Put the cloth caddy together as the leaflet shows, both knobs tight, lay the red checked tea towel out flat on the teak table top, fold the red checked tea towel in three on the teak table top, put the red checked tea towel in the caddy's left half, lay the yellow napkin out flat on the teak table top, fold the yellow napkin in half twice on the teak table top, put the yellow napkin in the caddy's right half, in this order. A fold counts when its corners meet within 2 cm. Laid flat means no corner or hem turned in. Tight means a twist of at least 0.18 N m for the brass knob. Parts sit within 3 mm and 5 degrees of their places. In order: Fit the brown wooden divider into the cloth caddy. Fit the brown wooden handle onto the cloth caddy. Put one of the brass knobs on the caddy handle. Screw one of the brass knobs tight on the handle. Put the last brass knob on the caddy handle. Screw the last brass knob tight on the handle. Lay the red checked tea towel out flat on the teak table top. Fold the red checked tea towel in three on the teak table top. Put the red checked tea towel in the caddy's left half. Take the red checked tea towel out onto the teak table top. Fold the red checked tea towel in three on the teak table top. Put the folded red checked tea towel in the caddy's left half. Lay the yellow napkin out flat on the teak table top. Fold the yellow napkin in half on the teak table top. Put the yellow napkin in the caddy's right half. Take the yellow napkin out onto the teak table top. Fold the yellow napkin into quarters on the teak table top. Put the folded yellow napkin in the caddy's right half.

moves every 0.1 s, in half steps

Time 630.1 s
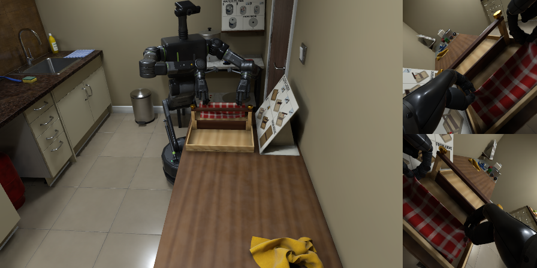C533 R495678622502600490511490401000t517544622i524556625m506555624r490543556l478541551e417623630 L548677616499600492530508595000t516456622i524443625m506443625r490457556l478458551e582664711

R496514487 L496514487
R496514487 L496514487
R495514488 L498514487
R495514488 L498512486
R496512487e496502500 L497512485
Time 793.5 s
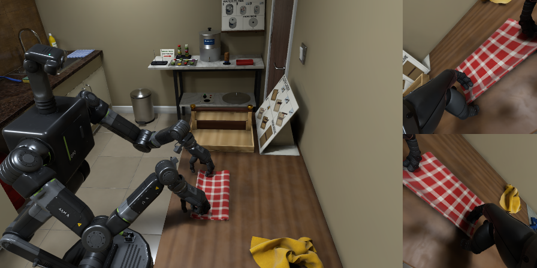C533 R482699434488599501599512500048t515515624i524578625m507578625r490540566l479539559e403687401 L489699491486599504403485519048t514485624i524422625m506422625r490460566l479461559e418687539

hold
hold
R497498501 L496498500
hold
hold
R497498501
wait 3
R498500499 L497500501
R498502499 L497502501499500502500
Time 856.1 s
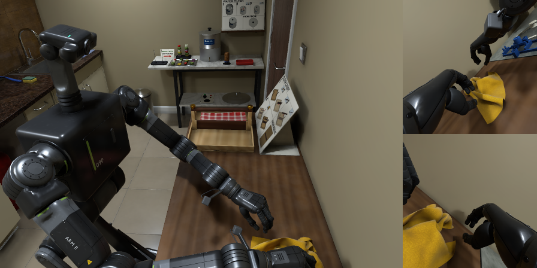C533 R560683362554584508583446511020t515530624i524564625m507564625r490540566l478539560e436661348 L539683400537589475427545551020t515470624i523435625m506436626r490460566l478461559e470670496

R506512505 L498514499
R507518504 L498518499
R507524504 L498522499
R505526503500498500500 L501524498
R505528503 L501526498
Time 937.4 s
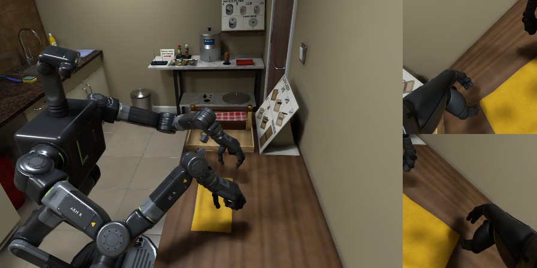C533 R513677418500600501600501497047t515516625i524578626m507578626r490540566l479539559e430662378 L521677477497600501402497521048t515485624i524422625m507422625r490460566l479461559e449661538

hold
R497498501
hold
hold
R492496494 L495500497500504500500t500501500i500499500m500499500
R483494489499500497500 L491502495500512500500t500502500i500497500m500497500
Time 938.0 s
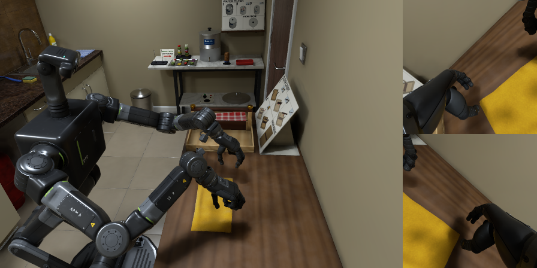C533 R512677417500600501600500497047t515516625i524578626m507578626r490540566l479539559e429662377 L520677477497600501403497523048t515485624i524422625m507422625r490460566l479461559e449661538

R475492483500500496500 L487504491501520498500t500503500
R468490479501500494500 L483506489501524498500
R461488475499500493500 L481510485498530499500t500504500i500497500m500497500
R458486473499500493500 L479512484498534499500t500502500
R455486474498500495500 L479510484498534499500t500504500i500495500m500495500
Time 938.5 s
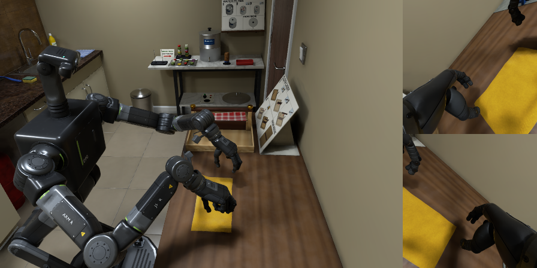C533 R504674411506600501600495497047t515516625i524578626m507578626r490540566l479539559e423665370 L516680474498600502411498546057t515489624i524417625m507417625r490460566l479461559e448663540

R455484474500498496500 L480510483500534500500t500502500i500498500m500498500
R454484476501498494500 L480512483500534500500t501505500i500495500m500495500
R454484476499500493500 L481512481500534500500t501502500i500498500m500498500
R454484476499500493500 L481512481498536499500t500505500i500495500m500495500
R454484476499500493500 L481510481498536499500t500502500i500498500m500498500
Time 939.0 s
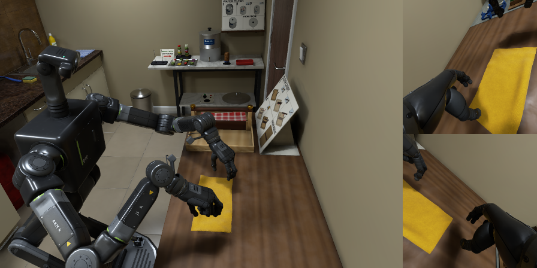C533 R493671405512599501599488497047t515515625i524578626m507578626r490540566l479539559e414667361 L512683468499600502429498570068t515494624i524412625m507412625r490460566l479461559e447665541

R453484478501500494500 L482512482498534499500t500506500i500495500m500495500
R453486478500500496500 L484512483498534499500t500503500i500498500m500498500
R455484479498500495500e459492465 L484514483500534500500t500505500i500495500m500495500
R457486480499498493500 L486514484500534500500i500498500m500497500
R454482480500498491500 L483512480500534500500t500504500i500496500m500496500
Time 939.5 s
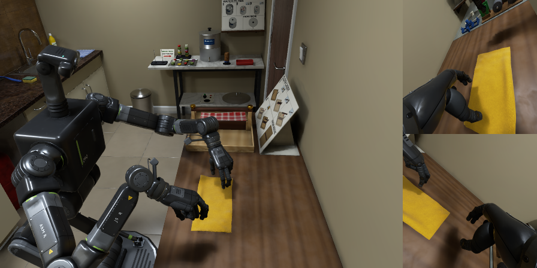C533 R482667399518598501598482498047t515515625i524578626m507578626r490540566l479539559e404666352 L508687463500600502453499588079t515500624i524407626m507406625r490460566l479461559e447665539

R453482482500500491500 L481512476500534500500
R453476482500500491500 L482512475500534500500t500502500i500497500m500497500
R452476484500500491500 L483512476498536499500t500502500i500497500m500497500
R452476484498500490500 L483512476498536499500t500502500i500498500
R451478486499500488500 L483512476500534500500t500502500i500498500m500498500
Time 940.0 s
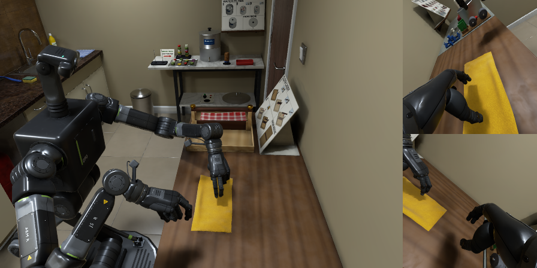C533 R471662394526596500596474498047t515515625i524578626m507578626r490540566l479539559e392664345 L504690456501600501481499598087t515504624i524402626m507402625r490460566l479461559e448665533

R451480486501500489500 L488516480500534500500
R450484488500500491500 L490520486500534500500t500501500
R455490488500500491500 L494526495500528500500t500501500
R458494489499500493500 L497528501500522500500
R466496491 L498530504500514500500
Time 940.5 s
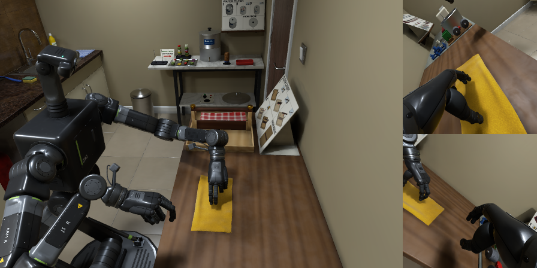C533 R460659391534594501594466498047t515515625i524578626m507578626r490540566l479539559e376658338 L502697453501600501506499600090t515506624i524401626m507401625r490460566l479461559e449664527

R476496494 L499528502500508500500
R488498498 L501518503500504500500
hold
hold
hold
hold
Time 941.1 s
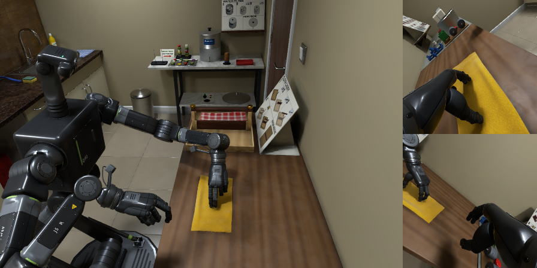C533 R458659390534594501594466498047t515515625i524578626m507578626r490540566l479539559e372656336 L503700453501600501509499600090t515506624i524401626m507401625r490460566l479461559e449665526

hold
hold
R498496504 L498498504
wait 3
L499498502
L499500502
L499502502
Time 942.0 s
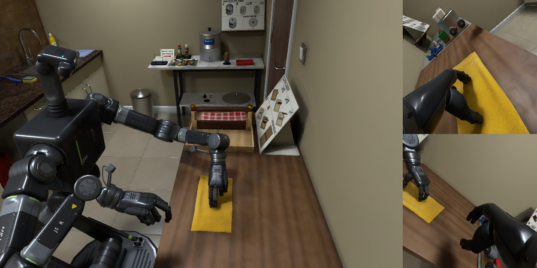C533 R458659390534594501594466498047t515515625i524578626m507578626r490540566l479539559e372656336 L503700453501600501508499600090t515506624i524401626m507401625r490460566l479461559e449665526

L499504502
L499506502
L497506501
Lm499499500
hold
L498506504500498500500
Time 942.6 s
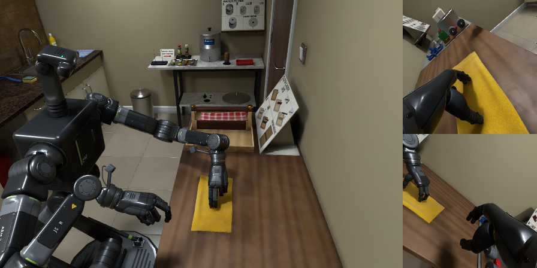C533 R458659390534594501594466498047t515515625i524578626m507578626r490540566l479539559e372656336 L503701453501600501508499600091t515507624i524401626m506401625r490460566l479461559e448665526

L499506506500494500500
L498506508499490502500t501498501m500498500
L497504510499490502500
L497506514497486501500
L495506518498480499500t503499500m500501500
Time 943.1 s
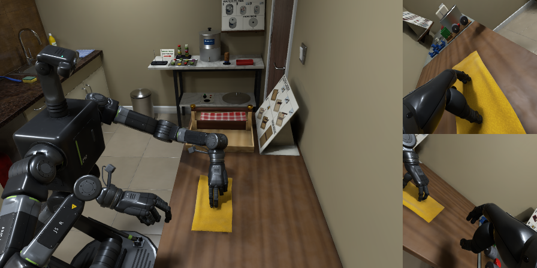C533 R458659390534594501594466498047t515515625i524578626m507578626r490540566l479539559e372656336 L503701454501600501501499600090t513505625i524401626m506400625r490460566l479461559e447667528

L496506521499474502500t503501500m500501500
L495506522499474502500t502496501i500503501m500503501r500500499l500500499
L496506521497474501500t503501500i499500500m500501500r500499500l501500500
L495506522497474501500i500499500r500499500
L495506522497472501500t503504499m500499500r500500501l500500501
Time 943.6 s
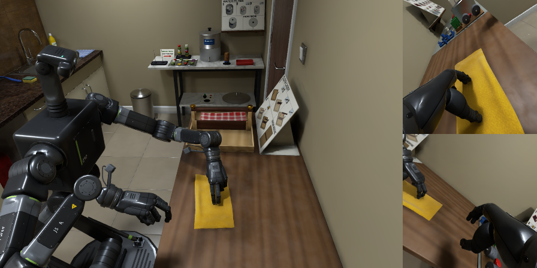C533 R458659390534594501594466498047t515515625i524578626m507578626r490540566l479539559e372656336 L502701459501600501480499598087t513504625i523402626m506402625r490459566l479461559e444671535

L495506522499472502500t504503499m500499500
L496506521499472502500
L498504521498474499500
L497504523498474499500
L495506522500474500500
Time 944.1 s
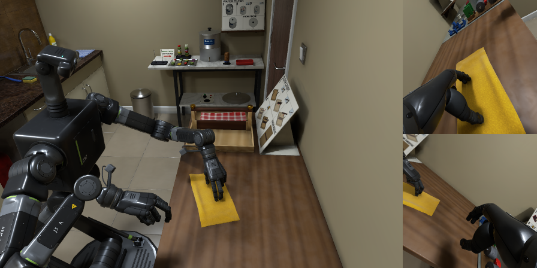C533 R458659390534594501594466498047t515515625i524578626m507578626r490540566l479539559e372656336 L502701463501600501459499591091t516506624i524400626m506400625r490460566l479461560e441674541

L496506521499472502500
L496506521497472501500
L495506522498474499500t501501500
L495506522500474500500
L496506521500474500500
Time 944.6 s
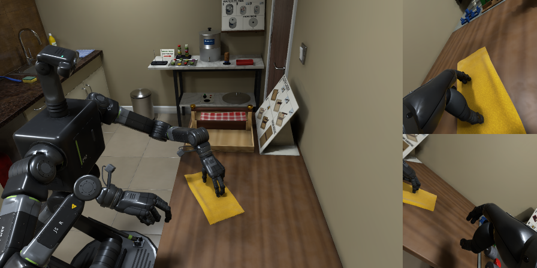C533 R458659390534594501594466498047t515515625i524578626m507578626r490540566l479539559e372656336 L501701468500600501440499580091t516506624i524400626m506400625r490460566l479461560e438676545

L494506520500474500500t500501500
L493506519500474500500
L493506519498472499500
L493506517498472499500
L493506517500474500500
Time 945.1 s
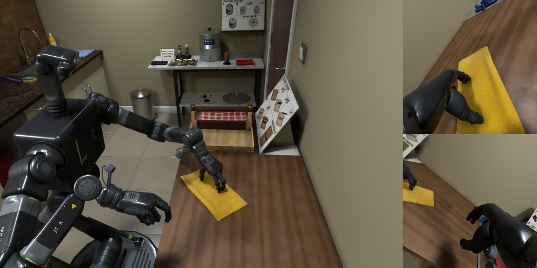C533 R458659390534594501594466498047t515515625i524578626m507578626r490540566l479539559e372656336 L500701472500600501423499564091t515506624i524400626m506400625r490460566l479461560e435679547

L492506516499474502500t501500501
L492506516498474499500
L492506516498472499500
L493506519500472500500
L493506517500474500500
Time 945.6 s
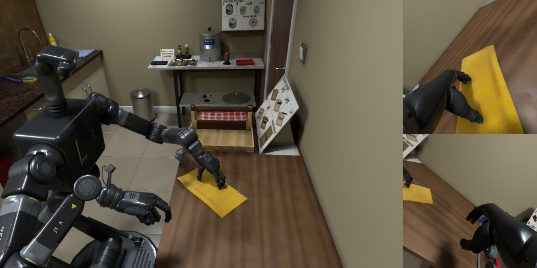C533 R458659390534594501594466498047t515515625i524578626m507578626r490540566l479539559e372656336 L499701476499600501411499545090t514506625i524400626m506401625r490460566l479461560e433681547

L493506517500474500500
L492506516498474499500
L492506516498474499500
L492506516500474500500t502500499
L492506516501474498500
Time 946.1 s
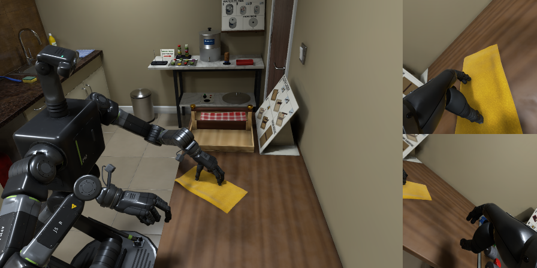C533 R458659390534594501594466498047t515515625i524578626m507578626r490540566l479539559e372656336 L498701479499600501403499525090t515505625i524400626m506401625r490460566l479461560e431683546

L493506514501476498500
L493504510498482499500t501501499
L495504506500488500500
L495506506500490500500
L495504504500492500500t500501500
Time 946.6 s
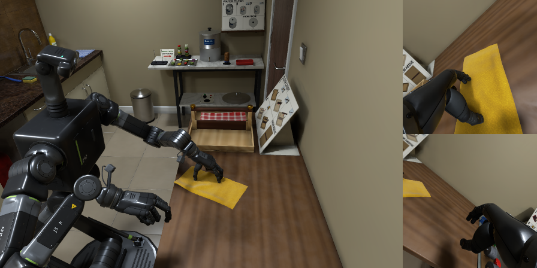C533 R458659390534594501594466498047t515515625i524578626m507578626r490540566l479539559e372656336 L496701481499600501401499511090t516505623i524400626m507400625r490460566l479461560e430685545

hold
Lt500501501
L498504504500498500500m500502500
hold
Lm500501500
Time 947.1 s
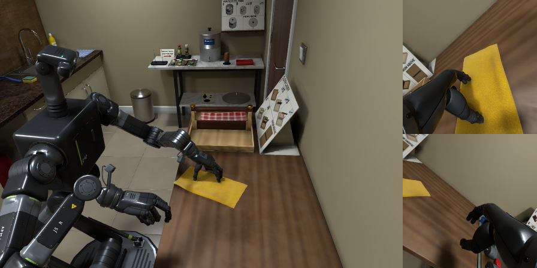C533 R458659390534594501594466498047t515515625i524578626m507578626r490540566l479539559e372656336 L496701482499600500400499508090t515506625i524400626m506401625r490460566l479461560e430685545

hold
Lm500499500
hold
L499506502500500500500
L499508502501500503500
L499508502500500504500
L498506504500500504500
hold
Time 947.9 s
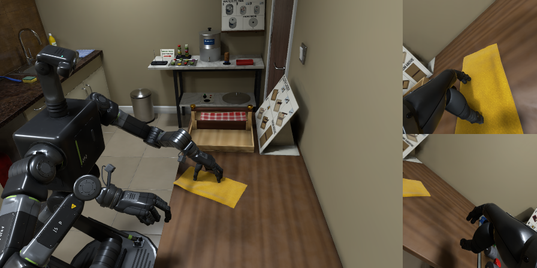C533 R458659390534594501594466498047t515515625i524578626m507578626r490540566l479539559e372656336 L496701482497600501400497508091t515506625i524400626m506400625r490460566l479461560e431685544

hold
L500506504501494503500i500501500
L500506509501488503500t500499500m500501501
L501506512501482503500
L499506515501478503500
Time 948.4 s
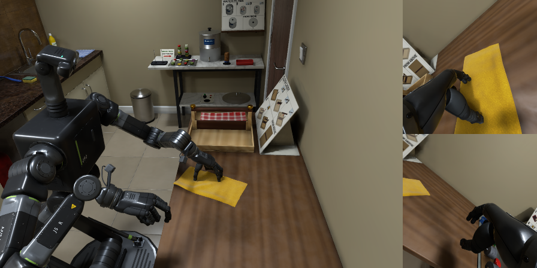C533 R458659390534594501594466498047t515515625i524578626m507578626r490540566l479539559e372656336 L496701483497600500400497500090t515506625i524401626m507400625r490460566l479461560e431685543

L497506514500476504500
L497506514500476504500m498501502
L497506514501476503500
L497506514501476503500m498502501
L497508514500476504500
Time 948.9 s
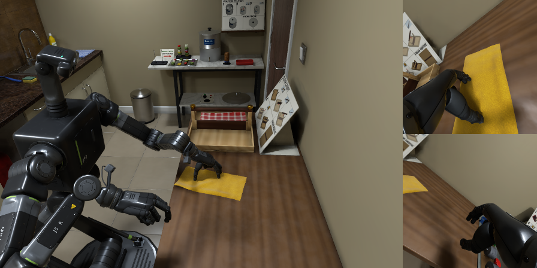C533 R458659390534594501594466498047t515515625i524578626m507578626r490540566l479539559e372656336 L496700485497600500402497481090t515505625i524401626m507400626r490460566l479461560e431686540

L498508512498476504500
L496506512500482504500m498502501
L497506510501488503500m498502501
L498506508501490503500
L499508506500492504500
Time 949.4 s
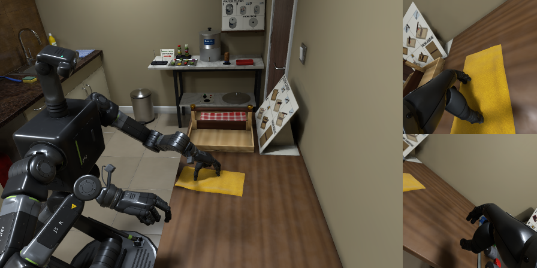C533 R458659390534594501594466498047t515515625i524578626m507578626r490540566l479539559e372656336 L495701487498600499405498469090t515505625i524401626m506401626r490460566l479461560e431687538

L497506505500494504500m499502500
hold
hold
hold
L499494502499500502500
L499490502
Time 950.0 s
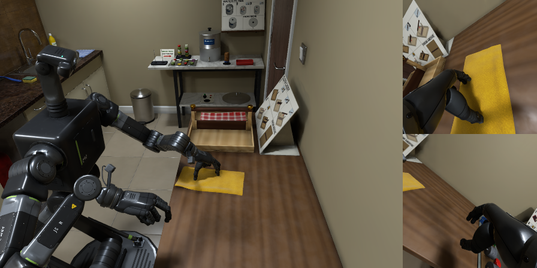C533 R458659390534594501594466498047t515515625i524578626m507578626r490540566l479539559e372656336 L495700487497600500405497467089t515505625i524401626m505402626r490460566l479461560e431687538

L499480502
L499472502499502502500t500498500i500502500m501502500
L496468503499510502500i500501500m501501500r500500499
L495472502498520504500t500492501i500503501m501503500r500500498l500500498
L492476503498526504500t500497500i500503500m501504500r500500499l501500500
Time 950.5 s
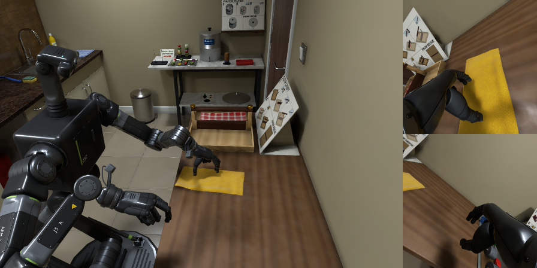C533 R458659390534594501594466498047t515515625i524578626m507578626r490540566l479539559e372656336 L495694487495600499403495476082t515501625i524403626m506405626r490460565l479461559e433685538

L487476502499528502500t500494500i500507500m500504500
L483478502499528502500t499498499i500509499m500504499r500500501l500500501
L480480503500528504500t499496500i500509500m500507500
L476482503500528504500t500497500i500503500m500505500
L473486504499528502500t500493500i500504500m500507500
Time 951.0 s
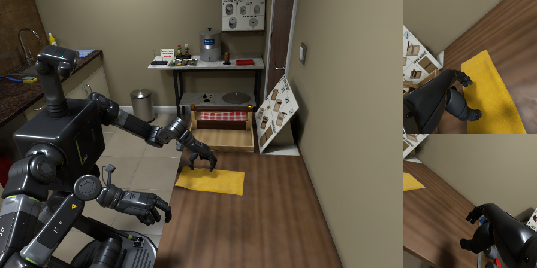C533 R458659390534594501594466498047t515515625i524578626m507578626r490540566l479539559e372656336 L490689487492600501400492500067t515495625i524414626m506413625r490460566l479461560e433683543

L471490503499526502500t500490500i500503500m500505500
L474492502499522502500t500491500i500504500m500505500
L478494502499518502500t500497500i500504500m500505500
L484498501499514502500t500497500i500504500m500505500
Lt500499500i500501500m500501500
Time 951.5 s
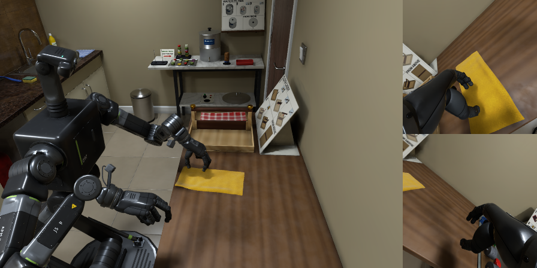C533 R458659390534594501594466498047t515515625i524578626m507578626r490540566l479539559e372656336 L485688487492600502402491517051t515486625i524420626m506421625r490460566l479461560e431684547

Lt500492499i500503499m500503499r500500498l500500498
L498498504t500500499i500501500m500501500r499500500l501500500
Lt500495499i500504499m500504499r500500499l500500499
Lt500503500i500501500m500500501r500500501l500500501
B496500500
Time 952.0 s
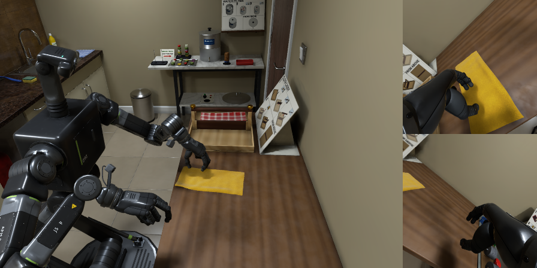C533 R458659390534594501594466498047t515515625i524578626m507578626r490540566l479539559e372656336 L485688487491600501402491517045t515483624i524423625m506423625r490460565l478461559e431684548

Li500499501 B484500500
L497498501500500500500i500499500 B470500500
B462499500
B465499500
B477500500
